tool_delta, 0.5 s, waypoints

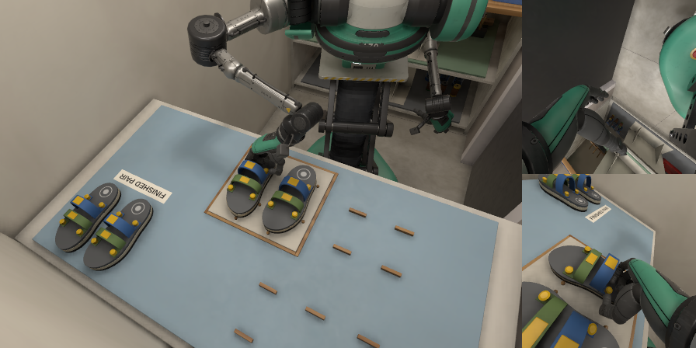R -61 710 507, -5 98 -19, -91 3 41, 11, tips 18 28 106, 18 65 108, 6 43 74, -10 40 66, -21 39 59. L 545 943 872, -5 61 79, -72 -57 39, 96, tips 15 12 123, 21 -106 124, 4 -106 125, -13 -107 122, -28 -104 102. Base. Camera 1596, -8 81 58, 99 10 0

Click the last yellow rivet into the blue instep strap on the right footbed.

R499499502500500500493t500505500i500495500m500500500r500500500l500500500 L500500500 B500500500
